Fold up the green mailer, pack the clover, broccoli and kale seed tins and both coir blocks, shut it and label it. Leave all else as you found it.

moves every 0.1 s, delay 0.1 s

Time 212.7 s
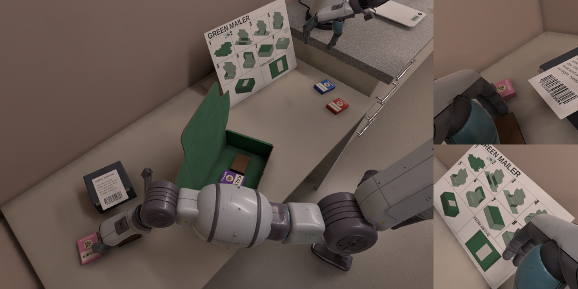C553 R607663497494600503410493543067t521514653i530602655m505602655e737590533 L437701319489598518589502545083t521493653i529395654m506383654e580664312

Lt500496500i500505500
Lt500496500i500505500
Lt500496500i500505500
Lt500495500i500503500m500503500
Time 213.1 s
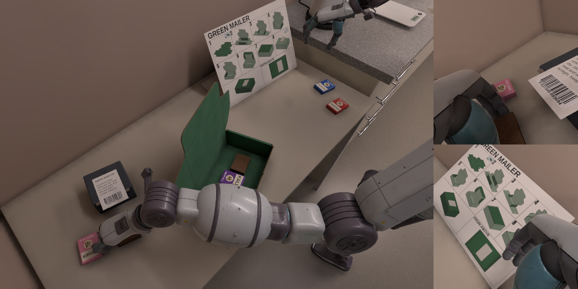C553 R607663497494600503410493543067t521514653i530602655m505602655e737590533 L437701319489598518589502545077t521489653i529401654m506383654e580664312

Lt501488500i500507500m500506501
Lt501482499i500510499m500508500
Lt501484499i500511499
Lt502484498i500514498m500508500
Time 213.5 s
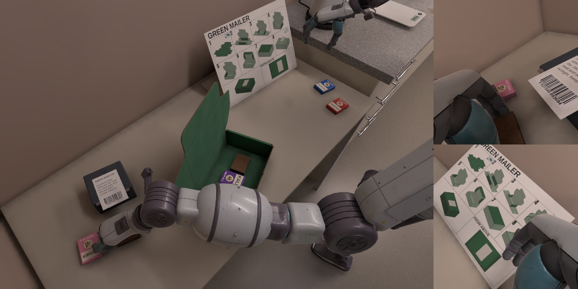C553 R607663497494600503410493543067t521514653i530602655m505602655e737590533 L437701319489598518589502545072t521485653i530401655m506385654e580664312

Lt502483498i500516498
hold
hold
hold
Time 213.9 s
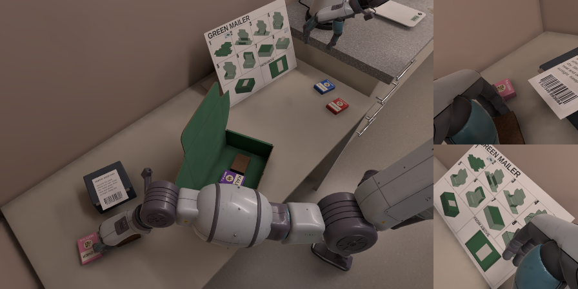C553 R607663497494600503410493543067t521514653i530602655m505602655e737590533 L437701319489598518589501545070t520485653i530401655m506388654e580664312

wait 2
L501482501
L501460501
L500445499t504484499m500503500
L504448499500501499500
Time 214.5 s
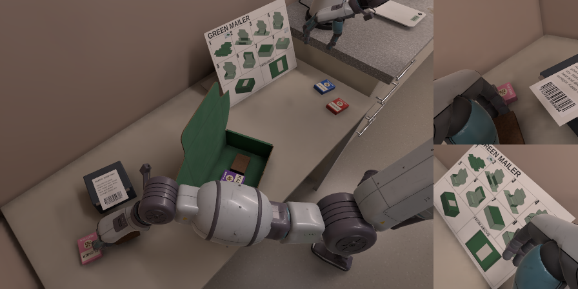C553 R606663497494600503410493543067t521514653i530602655m505602655e737590533 L437694320490598518589501545069t520485653i530401655m506391654e579663312

L515459499500503499500
L527471498500505499500
L540485497501508499500
L549492498501509499500
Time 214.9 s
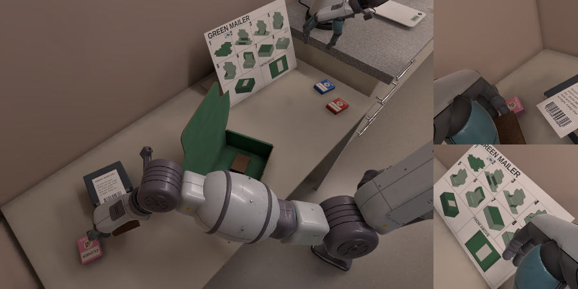C553 R606663498494600503410493543067t521514653i530602655m505602655e737590533 L443677319491598518591501542068t522485653i530401655m506393654e580663308

L553496497500510499500
L554496498500510499500
L554496498501510499500
L553496498501511499500
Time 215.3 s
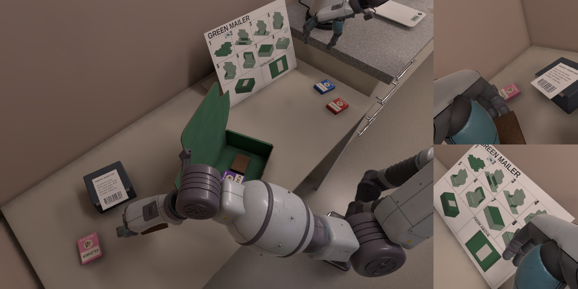C553 R607663497494600503410493543067t521514653i530602655m505602655e737590533 L464674318493598519596501529068t522485653i530401655m506393654e596670300

L553497497501511498500
L554497497500510498500
L554496497500510499500
L554496498501511499500
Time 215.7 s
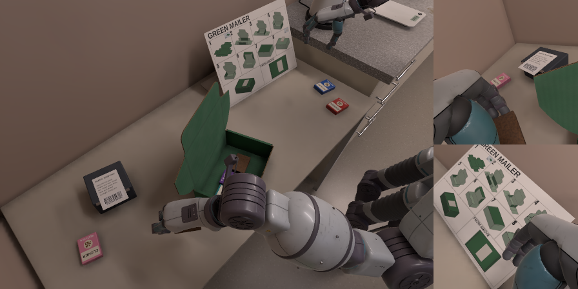C553 R606663497494600503410493543067t521514653i530602655m505602655e737590533 L486672317496598520599501515068t522485653i530401655m506393654e613674292

L554496498501511499500
L553496499501510499500
L549497502501510498500
L543498507500511498500
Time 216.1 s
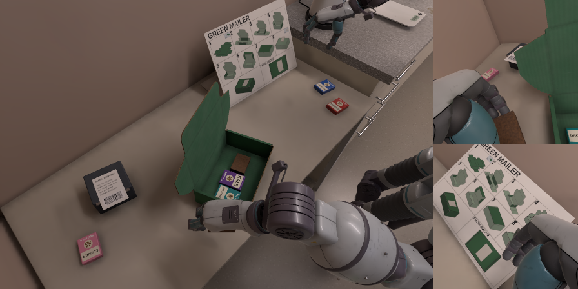C553 R606663497494600503410493543067t521514653i530602655m505602655e737590533 L509670317499598521600501500068t522485653i530401655m506393654e632675285

L532500517500511499500
L520502527500510499500
L507504539501510499500
L497505547501510499500
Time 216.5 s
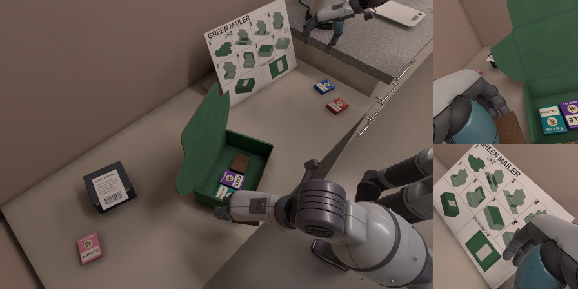C553 R607663497494600503410493543067t521514653i530602655m505602655e737590533 L523670323502598520599501485068t522485653i530401655m506393654e642674283

L492506552500510499500
L491507553500510499500
L490506552501510500500
L491507550501510500500
